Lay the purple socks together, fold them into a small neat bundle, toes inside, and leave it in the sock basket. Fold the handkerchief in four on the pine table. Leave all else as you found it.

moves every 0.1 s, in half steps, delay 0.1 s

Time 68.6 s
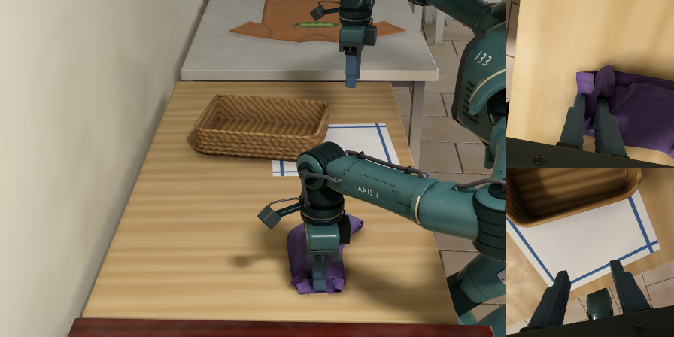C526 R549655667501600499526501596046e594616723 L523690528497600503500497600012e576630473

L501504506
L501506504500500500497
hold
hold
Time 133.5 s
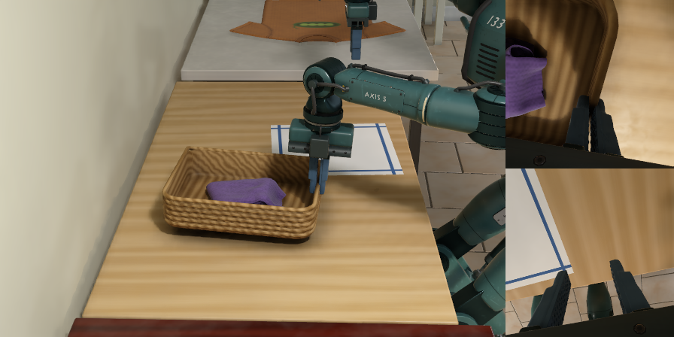C526 R555655713501600499505501600046e588616778 L524676582494600503598506483005e591624542

L498498488
L498498490
hold
L499498496
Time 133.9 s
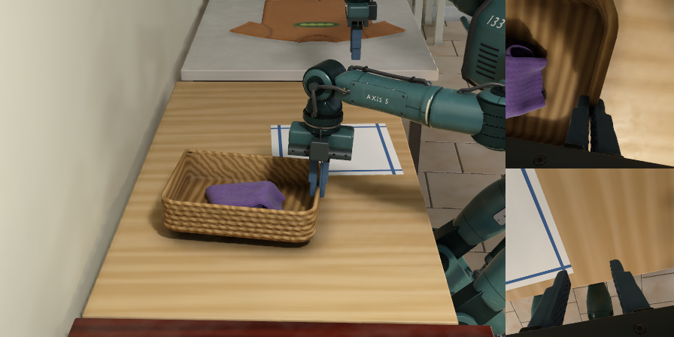C526 R555655713501600499505501600046e588616778 L524676579495600503598506484005e592624541

hold
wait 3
L498500500
hold
L500502500500500500500
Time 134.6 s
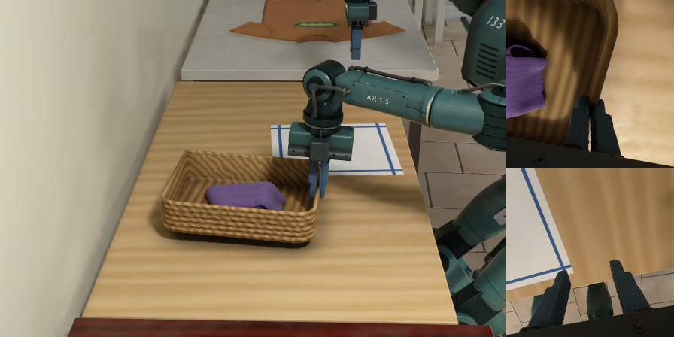C526 R555655713501600499505501600046e588616777 L524676578494600503598506484005e592624541

L500504500
L500506500500500500500
L500506500500500500500
L500506500500500500500
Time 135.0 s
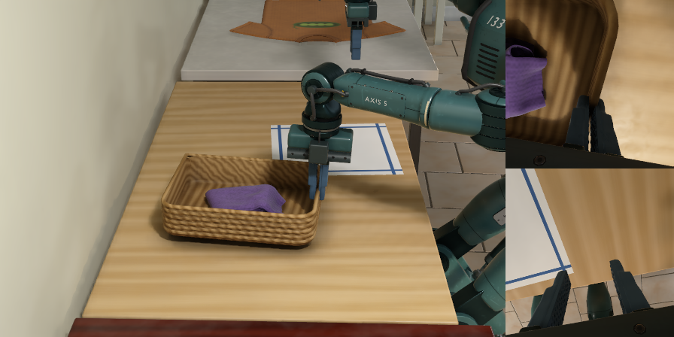C526 R555655713501600499505501600046e588616777 L524677578496600503599504484005e591625541

L500506500500500500500
L500506500
L500506500
L500508500
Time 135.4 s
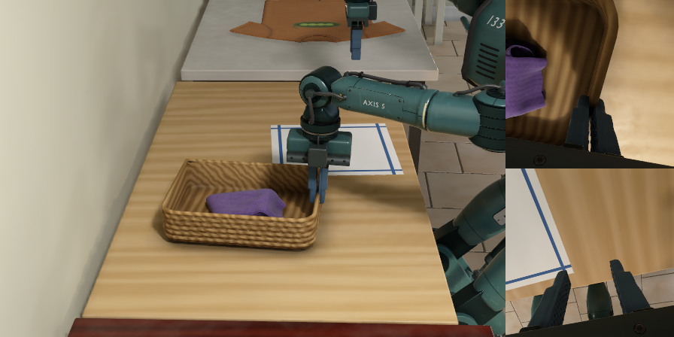C526 R555655713501600499505501600046e588616777 L524679578498600503599503483005e591625541

L500508500
L500506500
L500498500
hold
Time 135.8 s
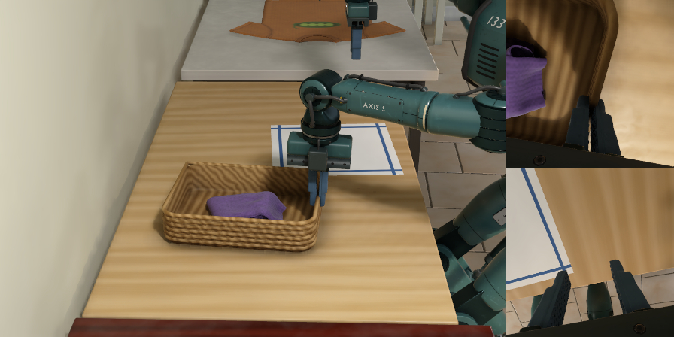C526 R555655713501600499505501600046e588616777 L524680578497600503599503483005e591626541

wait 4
L500500500500500500515
L500500500500500500505
hold
L500502500
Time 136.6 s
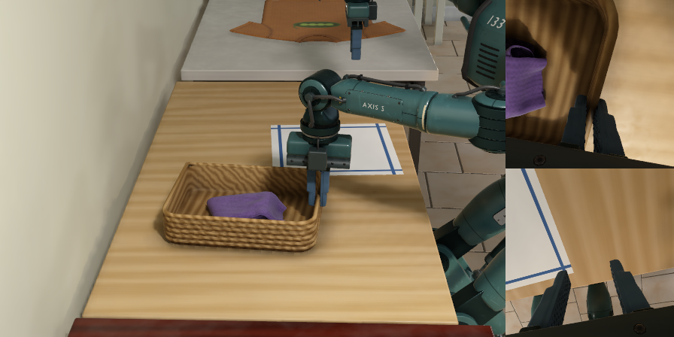C526 R555655713501600499505501600046e588616777 L524680578498600503599502483009e591626541

L500502500500498500513
hold
hold
hold
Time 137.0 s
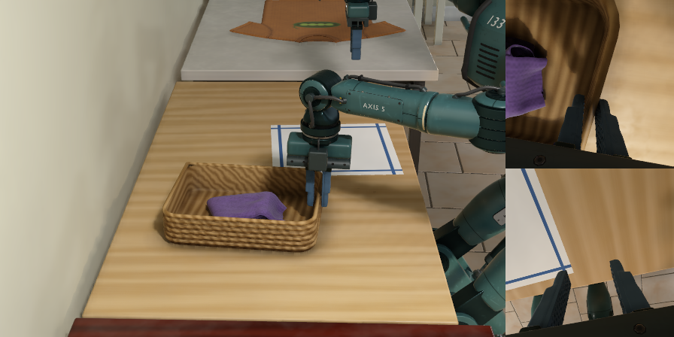C526 R555655713501600499505501600046e588616777 L524681578498600503599503484019e591626541

L500500500500502500514
hold
hold
hold
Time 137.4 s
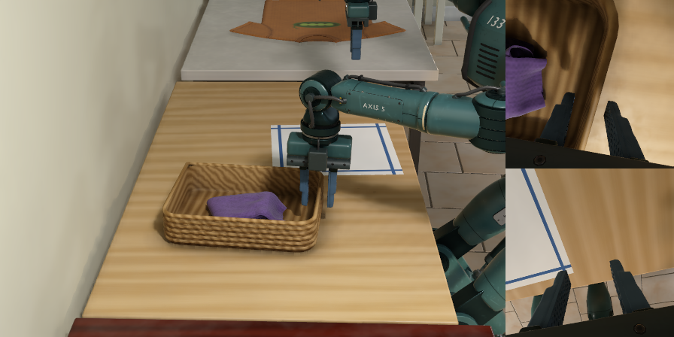C526 R555655713501600499505501600046e588616777 L524681578498600503599503483036e591626541

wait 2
R500500500500502500500 L498498500
L498496500
R500500498500506500500 L500492500
R500502498500508500503 L500488500
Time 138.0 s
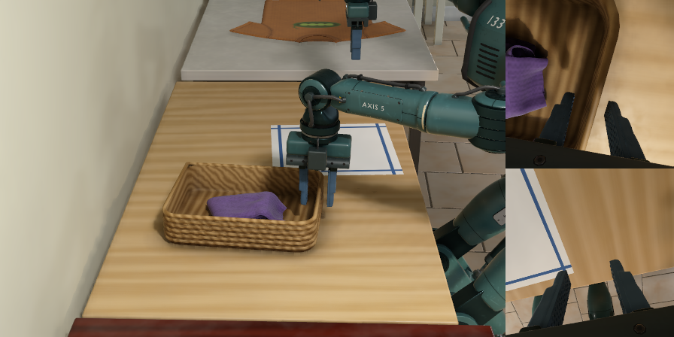C526 R555655713501600499507501600046e588616777 L524680578498600503599503484036e591626541

R497502496500512500500 L500486500
R497502496500516500496 L500482500
R497504494500520500500 L500478500
R497506494500524500494 L502474500
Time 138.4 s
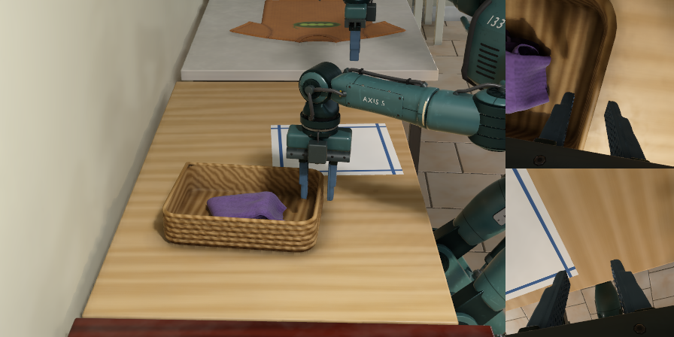C526 R555655712501600499517501599044e587616777 L524676578498600503599503484036e591625541

R495508493500528500500 L502474500
R494508491500530500500 L500474500
R492510489500532500500 L498478502500498500500
R492512489500532500497 L499482508500496500500
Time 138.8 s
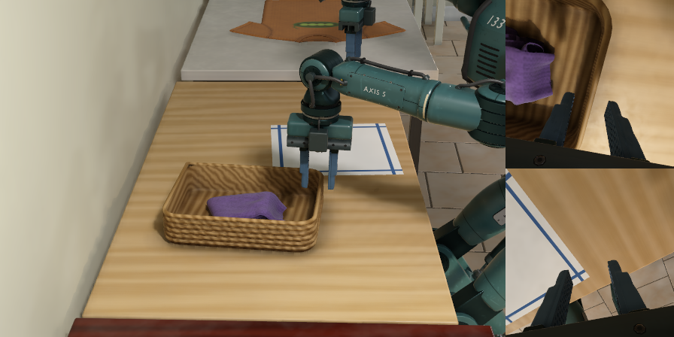C526 R554657710501600499538501593041e586616776 L524671578498600503599503484036e591623542

R492512489500532500507 L503484516
R492510489500532500500 L506486525500496498500
R490512490500532500500 L508488537500494498500
R490514490500532500500 L508488547
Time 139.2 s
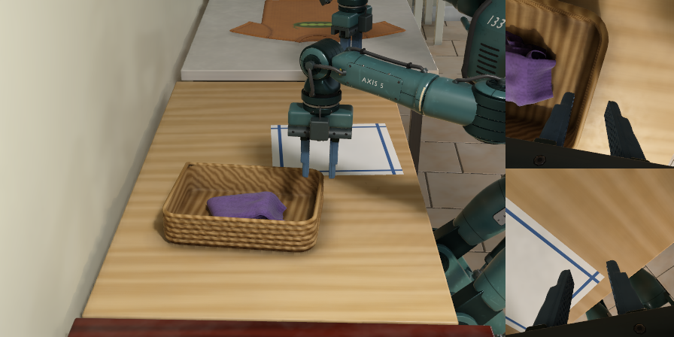C526 R552660708501600498560501580038e584617774 L525667583498600502599502487036e589622543

R490514488500530502500e492496491 L509490553500496500500
R489514486500530502503e492494491 L512494555500496500500
R487514484500528500500 L514496554500496498500
R485516482500526500494 L514498554500496498500e479488520
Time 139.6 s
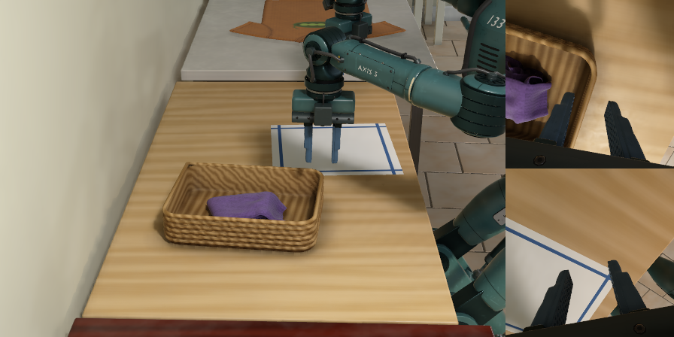C526 R550663705500600499577501564041e582616772 L527665594498600502599502490036e585621546

R482520481500526500500 L516502556500494500500e483488517
R480520479500528500500 L519504562
R478522477500526500500 L522510567500496500500
R478524477498526500500 L525516573502496498500
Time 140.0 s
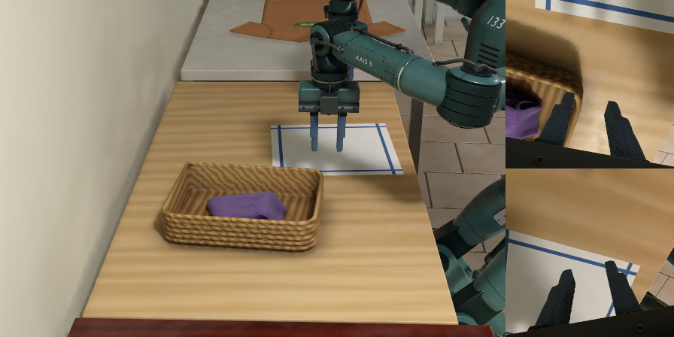C526 R546667700500600499588501547035e578617767 L531666607498600502600502493036e581619550

R480524479498526500500 L527518572502496500500
R482524481500526502500 L526520570500496500500
R485526482500526502500 L525524561500496500500
R487528486500526500500 L518526548500496500500e479500528
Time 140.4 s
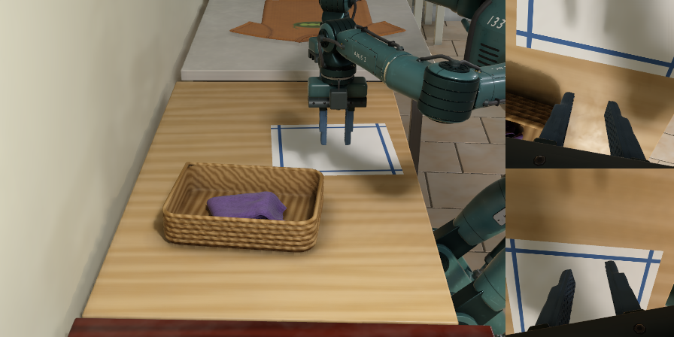C526 R542672695499600499596501529035e575619763 L536670623499600502600501497036e574619557

R491528493500524500500 L510526533
R495528497500520500500 L504528524
R498530498500518500500 L501532516
R500532498500514500500 L500534512
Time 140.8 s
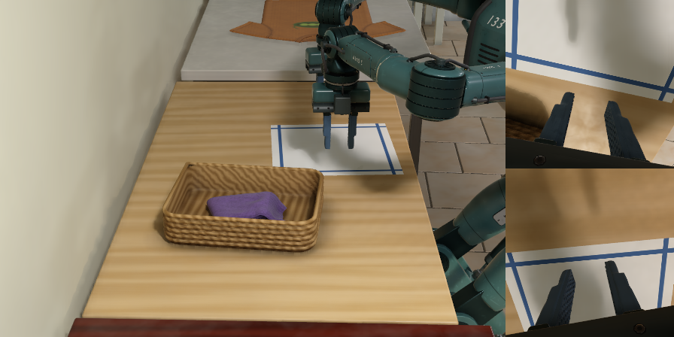C526 R540679694499600499599501512035e573622761 L538676630499600501600501498036e570621562

R500530500500510500500 L500534510
R500528500500508500500 L501532508
R500526500500508500500 L501528506
R500522500500508500500 L499524504
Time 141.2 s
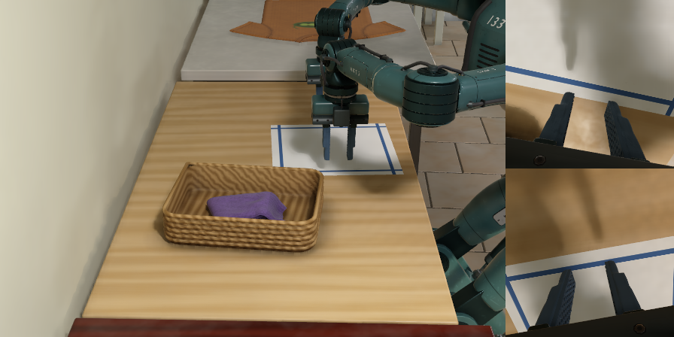C526 R540685694500600499600500504035e572625761 L538684632499600502600501498036e568624564

R500516502 L498520502
R500512502500502502500 L500514500
R500508500500502502500 L500508500
R500504498500502500500 L500506500
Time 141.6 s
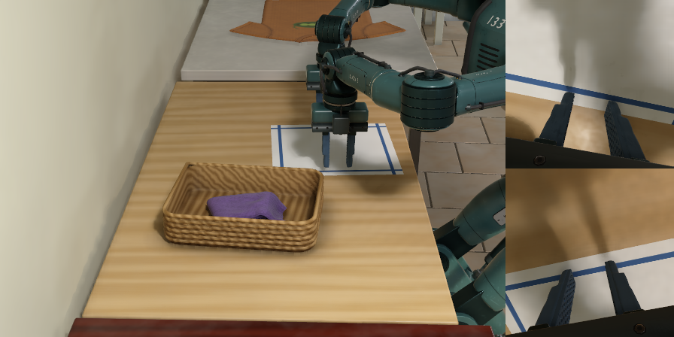C526 R540689694499600499600501500035e572627761 L538687632499600502600501498036e568626564

hold
hold
hold
R500504500 L500504500
R500510500 L500510500
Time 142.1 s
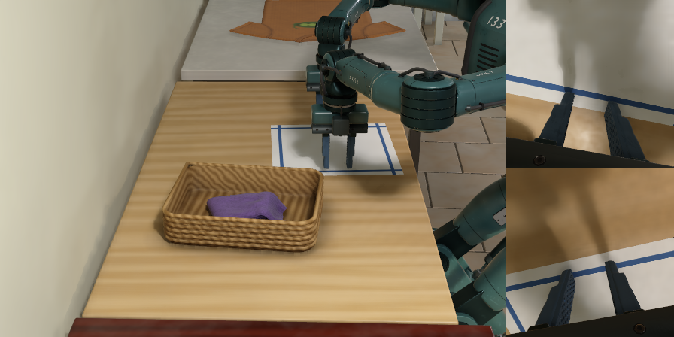C526 R540689694499600499600501500035e572627760 L538688632499600502600501498036e568627564

R498514500 L500516500
R498516498 L500516498
R498514498 L502514498
R500510500 L500510500
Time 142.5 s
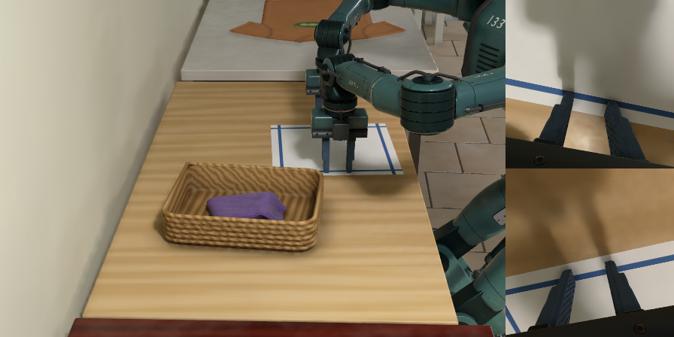C526 R540692693499600499600501500035e572628760 L538691632499600502600501498036e568628564

R500510500 L500510500
hold
R500508500 L500508500
hold
R500506500
L500506500
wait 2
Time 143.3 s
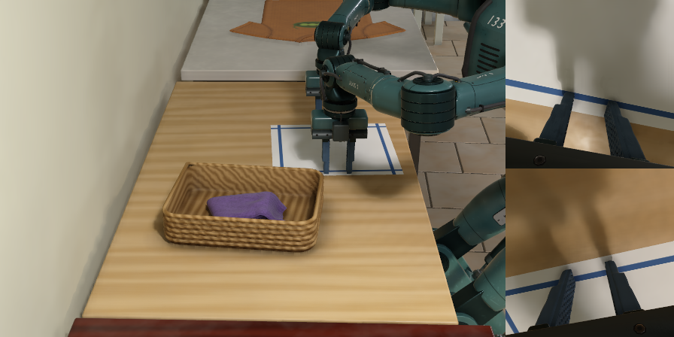C526 R540692693499600499600501500036e572629760 L538691632499600502600501498036e568628564

hold
hold
R500506500500500500495 L500506500500498500495
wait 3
R500506500500500500496 L500506498500500500496
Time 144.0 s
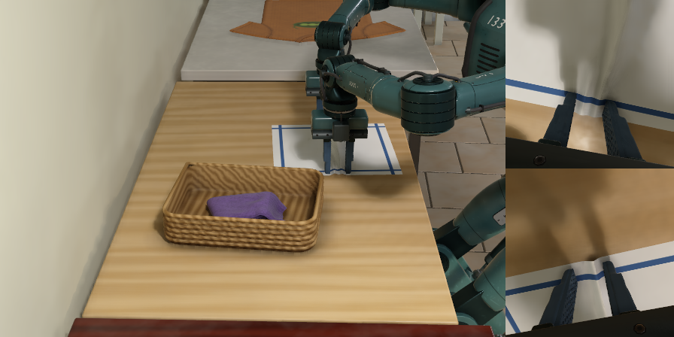C526 R540692693499600499600501500031e572629760 L538691632499600502600501499031e568628564

hold
L500508498
R498508500
R498508500500500500496 L500506498500500500495
hold
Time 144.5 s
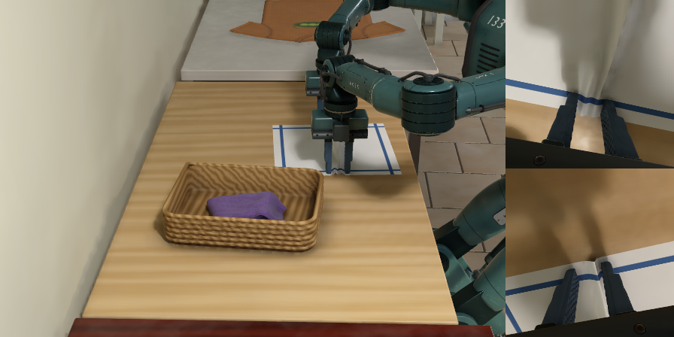C526 R540692693499600499600501500023e572629760 L538691632499600502600501499024e568628564

R500506500 L500508500
hold
R500506500500500500496 L500508500500500500497
L500506500500500500497
hold
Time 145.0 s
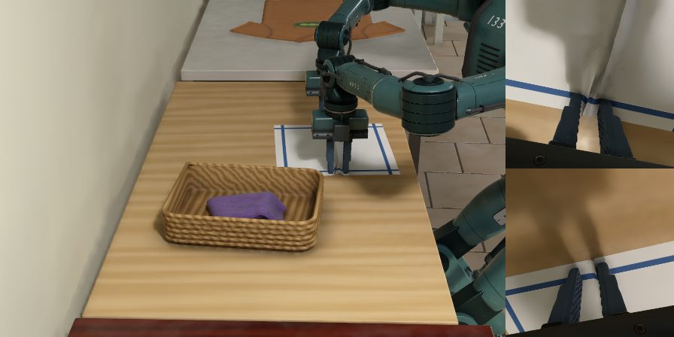C526 R540692693499600499600501500019e572629760 L538691632499600502600501499020e568628564

hold
R500508502500500500496 L498508498500500500495
hold
R498506502 L500506498
hold
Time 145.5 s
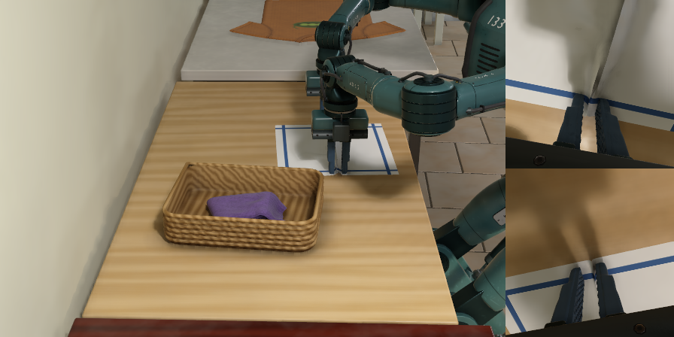C526 R540692693498600499600502500015e572629760 L538691632499600502600501499015e568628564

R498508500500502500495 L500506500498500500496
hold
R500506500 L498508498500500500500
hold
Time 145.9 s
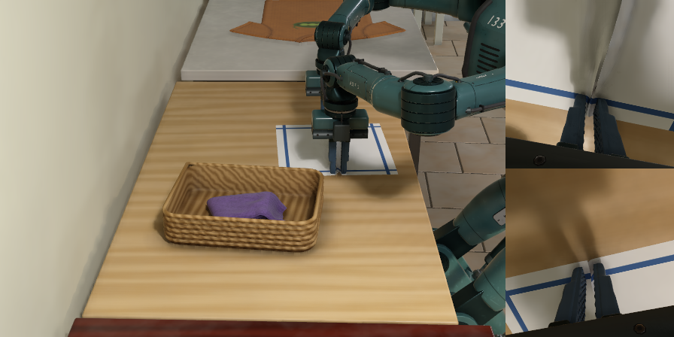C526 R540692693499600499600501499011e572629760 L538691632499600502600502499011e568628564

R500506500500500498497 L500506500500500500497
hold
R500508502500500500503
hold
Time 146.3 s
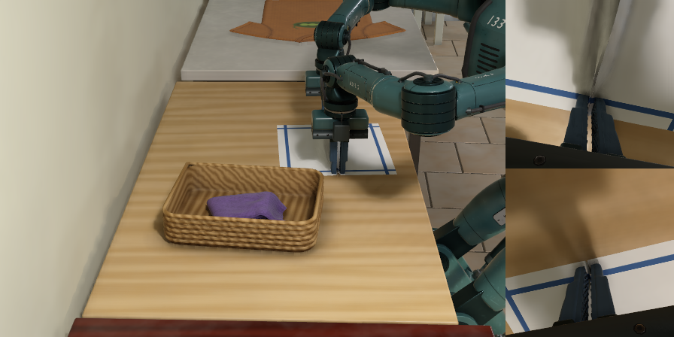C526 R540692693499600498600501499005e572629760 L538691632499600502600501499007e568628564

R500506500500500500497 L500508498500500500497
hold
R500508500502500500505 L498508498500500500505
hold
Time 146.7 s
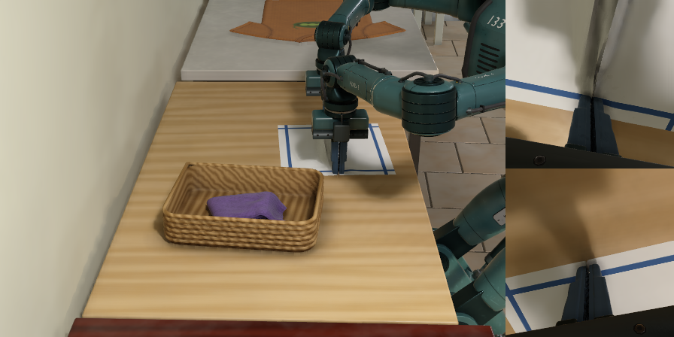C526 R540692693499600498600501499002e572629760 L538691632498600502600502499002e568628564

R500506502500500498495 L500506500
L500506500500500498495
hold
R500508500 L500508498
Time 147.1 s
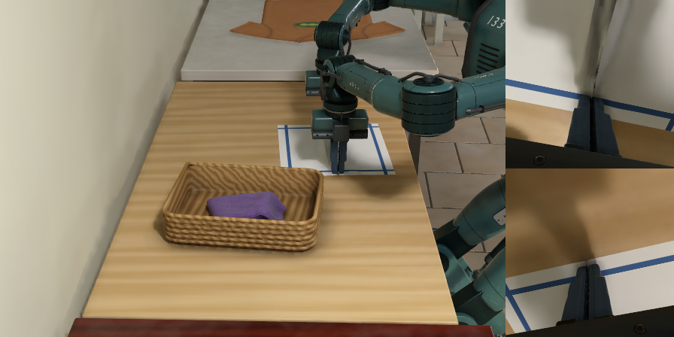C526 R540692693499600499600501499002e572629760 L538691632499600502600501499002e568628564

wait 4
R500506502 L500506500
R500504500 L500504498
R500502500 L500500498
R500498500 L500498498
R500492500 L500492500
R500486500 L500486500
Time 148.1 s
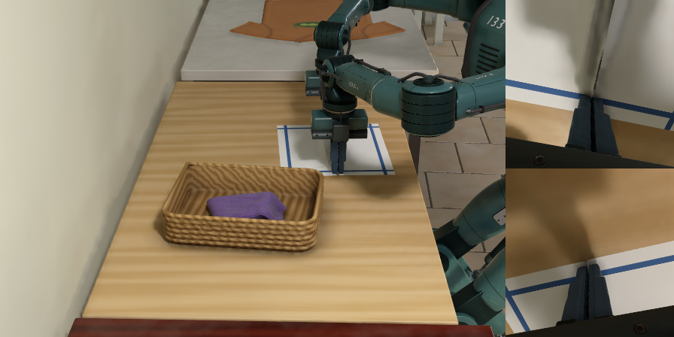C526 R540692693499600499600501499002e572629760 L538691632499600502600501499002e568628564

R500480502 L500480500
R500478502 L500478500
R500474500 L500474500
R500472500 L500472500498500500500
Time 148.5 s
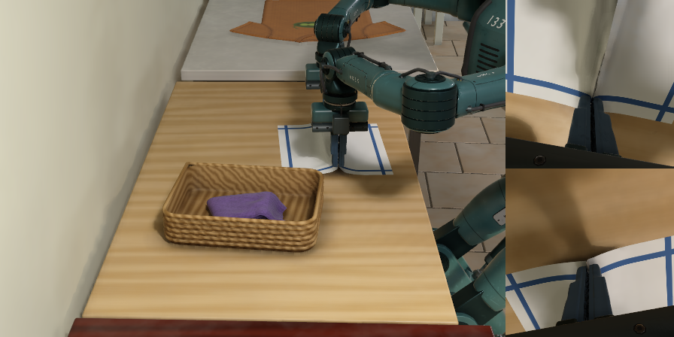C526 R540687693499600499600501499002e572627760 L538686632499600502600501499002e568627564

R500470500 L502472500
R500470500 L500472502
R500470500 L500470500
R500470500 L500470500
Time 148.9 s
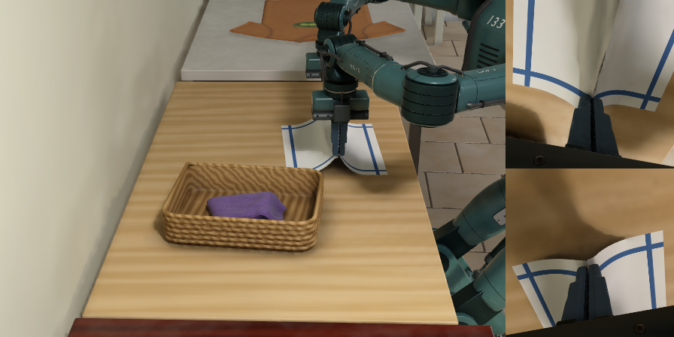C526 R540680693499600499600501499002e573624760 L538680632499600501600501499002e568624564

R500470500 L500472500
R500470500 L498472500
R498470500 L500470500
R498472500 L500470498
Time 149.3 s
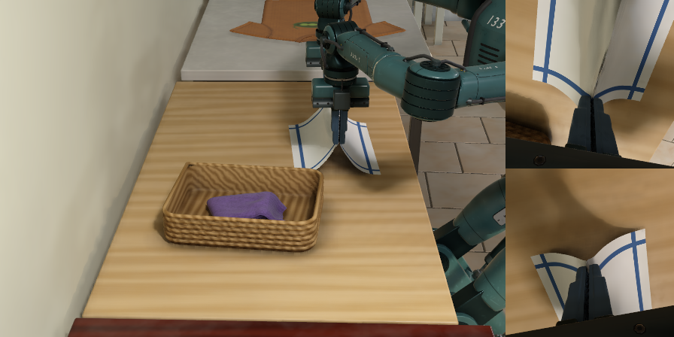C526 R540674693499600499600501499002e573621760 L538673632499600502600501499002e569621564

R500470500 L498470498e502480502
R498470498 L498468500
R498472498 L498470502
R498474500 L498474500
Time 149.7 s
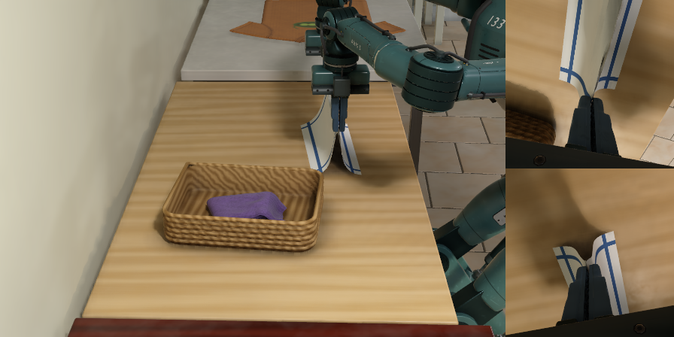C526 R540667693499600499600501499002e573618760 L538666632499600501600501499002e569618564

R498474500 L498476500
R498476500 L496476501
R492478499 L490478502
R484478501 L484480501
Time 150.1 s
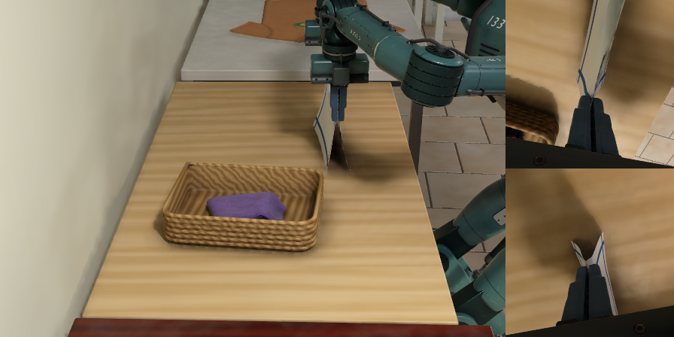C526 R539662693499600499600501499002e573616759 L537661632499600502600501499002e569616565

R476480500 L478480500
R472484501 L472480501
R468488502 L467486500
R465490500500498502500 L467492500
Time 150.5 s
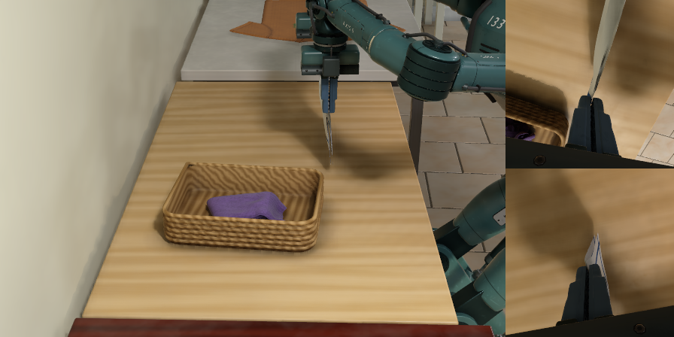C526 R534658693500600499600500499002e572614757 L532657632499600502600501499002e568614567

R465494500 L467496500500502502500
R465498500501500504500 L465498500501502504500
R464502500 L464500500499500506500
R464502500501500504500 L462502501e495492515
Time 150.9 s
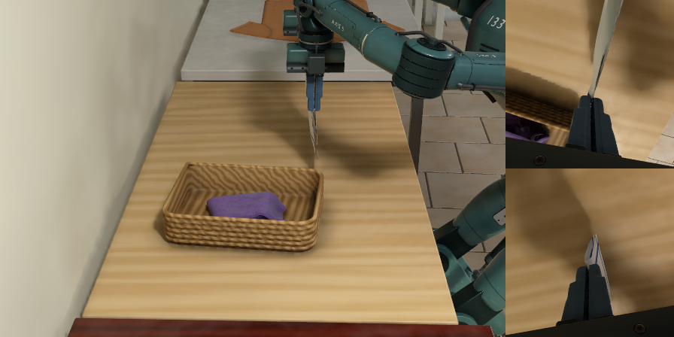C526 R526656693498600499600502500002e570613753 L524656632498600502600503498002e566614570

R462502501501500506500 L462502501501500504500
R462502501499500506500 L462502501501500506500
R465504500499500504500 L464504500
R468504502501500504500 L467504500
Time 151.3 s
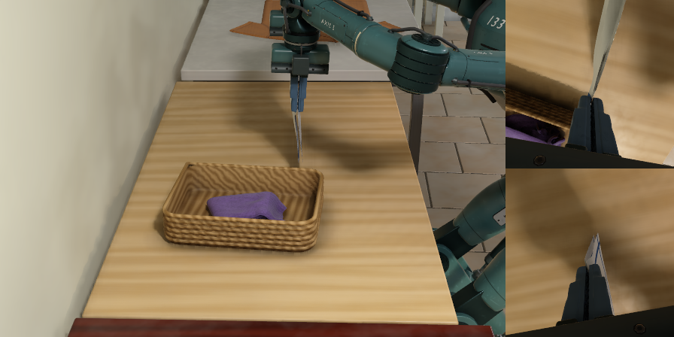C526 R518657693495600499600505500002e569614749 L516656632494600502600506498002e565613574

R472504501 L472504501501500504500
R476504500500500502500 L476504500
R482502499 L482502501
R486502500500500502500 L488502502
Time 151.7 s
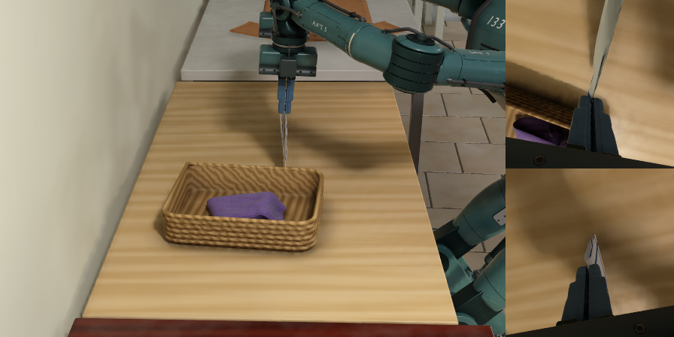C526 R512658693493600499600507500002e567614746 L510657632493600502600507498002e563614576

R490500502 L492502501498500502500
R494500499500500502500 L494502499
hold
hold
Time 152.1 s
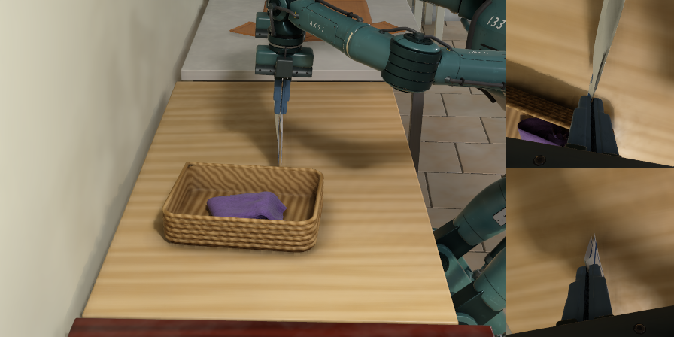C526 R510658693492600499600508500002e567614744 L508657632492600501600508498002e563614578

hold
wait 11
R500502502
L502502500
R502504502498500502500 L504504501500500502500
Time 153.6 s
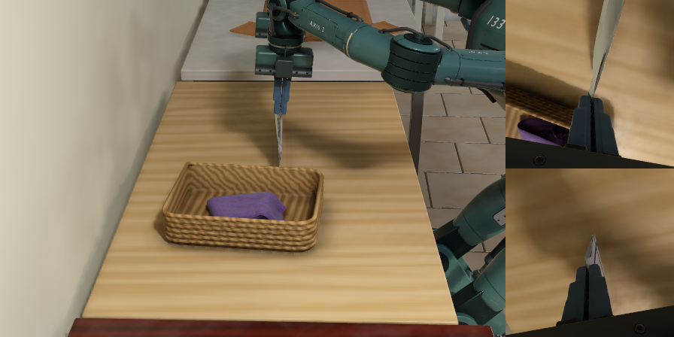C526 R510658693492600499600508500002e567614744 L508657632492600501600508498002e563614578

R504508499499500504500 L504506499501500504500
R506510501499500506500 L506508501501500506500
R509512503499500506500e507496519 L508512501501500506500
R509514503499500508500 L510514500501500508500
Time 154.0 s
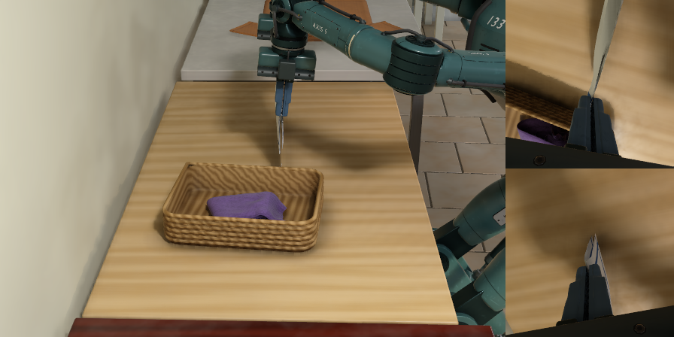C526 R511660694489599499599511500002e567615747 L509659632489599502599511498002e563615576

R511516502500500510500 L512516500502498510500
R513518502500500510500 L514516500502498510500
R514518502500500510500 L514518500499500508500
R514518500502500510500 L514518502499500508500
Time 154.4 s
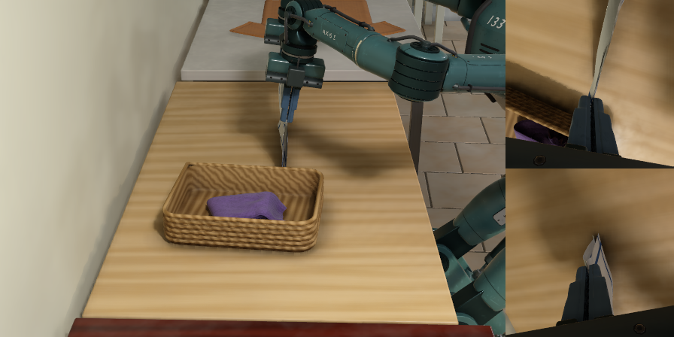C526 R513663694482598498598518500002e569615752 L512662632482598503598518499002e565616572

R516518499501500508500 L516518499499500508500
R516516499499502508500 L516516499501500508500
R516516501499500508500 L516516499501500508500
R516518499499500508500 L518516501500500510500
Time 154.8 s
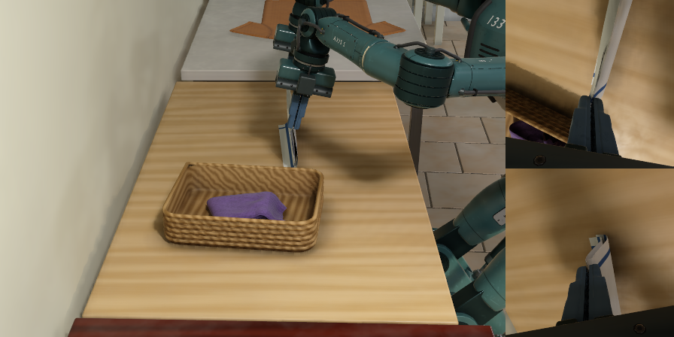C526 R517667694475597499597525499002e571617756 L516666632476597503597524499002e567618568

R516516499499500508500 L518516501500500510500
R518516499500500510500 L516516499499500508500e509498484
R518516501502500510500 L516516499499500508500
R516516501501500508500 L518514499499500508500
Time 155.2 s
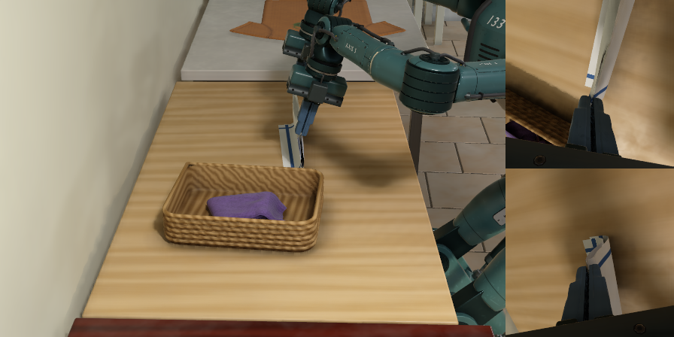C526 R520671694469595498595531500002e573618760 L519669632469595502595531499002e568619565

R516514499499500508500 L518516499501500508500
R516514499499500508500 L516516499501500508500
R518516499499500508500 L516516501499500508500
R516516501499500508500 L516516501499500508500
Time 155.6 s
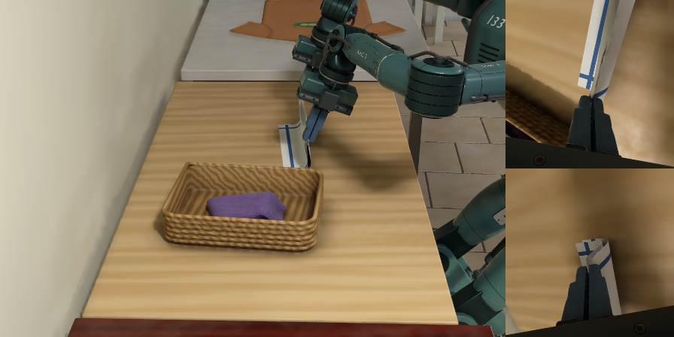C526 R524674694462593499593538500002e574619762 L523673632463593503593537499002e570620562

R516516501501500508500 L518516501499500508500
R516516499501500508500 L518516499499500508500
R516516499499500508500 L516516499499500508500
R516516501499500508500 L516516499499500508500
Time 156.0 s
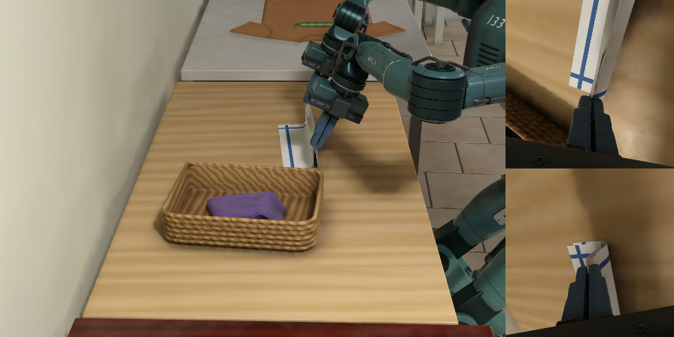C526 R528677694457590499590543500002e575621764 L527676632457590502590543499002e571622561

R516516501501500508500 L516516499501500508500
R518516499501500508500 L518516499501500508500
R518516499499500508500 L518516499499500508500
R516516501499500508500 L516516499499500508500
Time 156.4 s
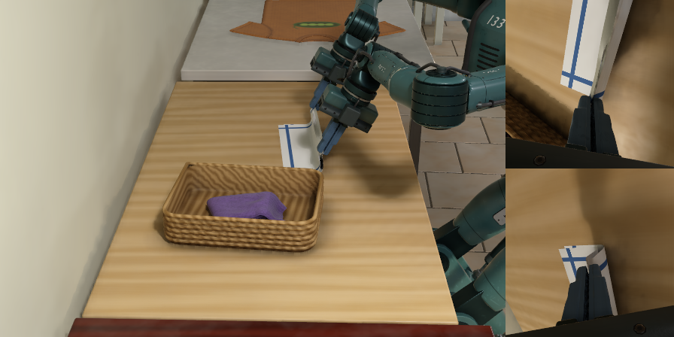C526 R531681694451587499587549500002e576623766 L531680632452587503588548499002e571624559

R516516501499500508500 L516516499499500508500
R518516499502500510500 L518516499499500508500
R518514499502500510500 L518516501499500508500
R516514499499500508500 L516514501499500508500
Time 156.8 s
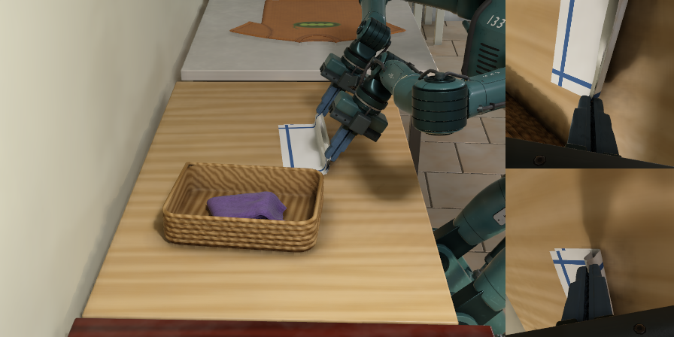C526 R535685694446584499584554500002e577625767 L535683632446584502584554499002e572626559

R516514501499500506500 L518514501501500508500
R518514501499500506500 L518514501501500508500
R518510499501500506500 L518512499501500506500e499502504
R516508499501500506500 L516510499499500504500e497502505
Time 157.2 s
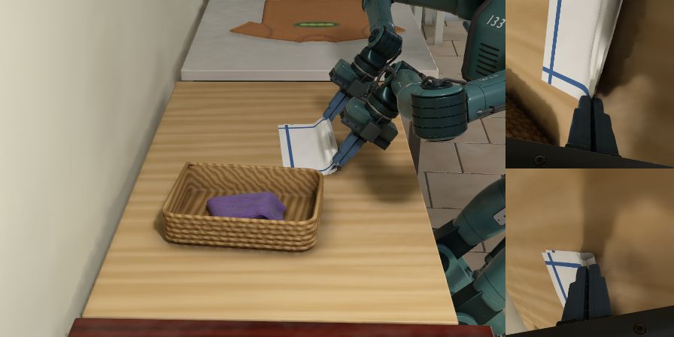C526 R539688694441581498581559500002e577628767 L539686632441581503581559499002e572629559

R514508500e497504496 L514508500499500504500
R510508500500502502500e498498498 L510506500
R508506499500500502500 L508504501500500502500
R504504499500500502500 L506504499500500502500
